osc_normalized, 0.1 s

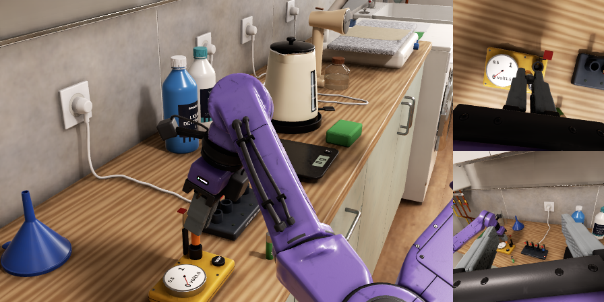R 376 91 450, 33 94 -7, 94 -33 4, 94. L 323 573 105, 24 25 -94, 71 -70 0, 12. Camera -328 744 528, 86 -29 -41, -32 -95 -1

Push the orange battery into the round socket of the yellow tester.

[0.000, 0.000, 0.000, 0.000, 0.000, 0.000, -1.00, 0.013, -0.008, -0.004, 0.000, 0.000, 0.000, 1.00]
